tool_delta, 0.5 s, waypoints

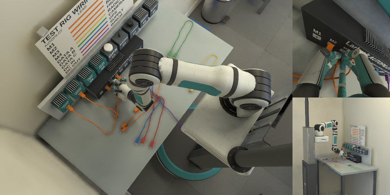R -145 1224 438, -62 56 56, 77 26 59, 11, tips 0 -13 143, 13 -3 142, 6 9 142, -6 15 144, -16 -8 145. Base. Camera 2126, 2 96 29, 100 -2 0

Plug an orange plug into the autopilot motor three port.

R502499502500500500494t500518489i475507481m487481484r514473478l530514477 B500500500
